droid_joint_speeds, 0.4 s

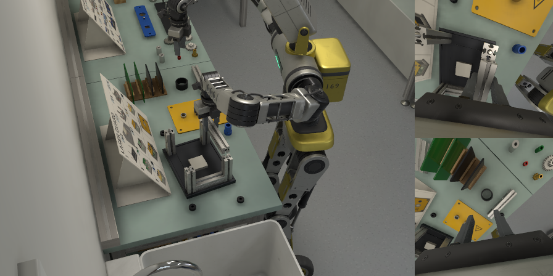R joints -44 129 41 101 -65 76 61, 440 -300 212, 1 0 -100, -44 -90 0, 44. L joints 116 29 -117 118 -75 69 8, 358 91 149, 0 1 -100, -95 -30 0, 30. Torso joints 475. Base. Camera 503 1437 1475, -7 -69 -72, -99 10 0

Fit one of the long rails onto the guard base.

[0.00, 0.00, 0.00, 0.00, 0.00, 0.00, 0.00, 0.60, -0.21, -0.06, -0.14, -0.01, -0.28, -0.18, 0.10, 0.82, 0.000, 0.000, 0.000, 0.000]
